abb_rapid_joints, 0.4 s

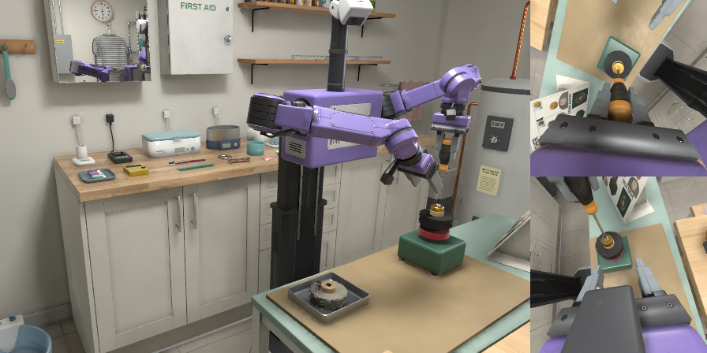R joints 109 51 69 108 -32 -55 -36, 486 -55 307, 1 71 -71, 100 -2 0, 60. L joints 121 31 77 102 -29 -107 -152, 454 73 366, -1 -1 -100, -95 -30 1, 30. Torso joints 808. Base. Camera 1137 -1088 657, -77 56 -29, 58 81 2
T_ROB_R: MoveAbsJ [109.3,51.1,69.3,108.2,-32.3,-54.8,-35.7], vmax, fine, tool0;
T_ROB_R: g_MoveTo 59.6;
T_ROB_L: MoveAbsJ [120.5,31.4,76.8,101.7,-29.4,-106.8,-151.6], vmax, fine, tool0;
T_ROB_L: g_MoveTo 29.9;
Set_torso [808.4];
Set_base [0.0,0.0,0.0];

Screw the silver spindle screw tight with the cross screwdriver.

T_ROB_R: MoveAbsJ [109.4,51.1,69.3,108.3,-32.2,-54.9,-35.6], vmax, fine, tool0;
T_ROB_L: MoveAbsJ [130.8,28.8,65.7,102.5,-26.5,-97.2,-112.7], vmax, fine, tool0;
T_ROB_L: g_MoveTo 21.2;
Set_torso [807.6];
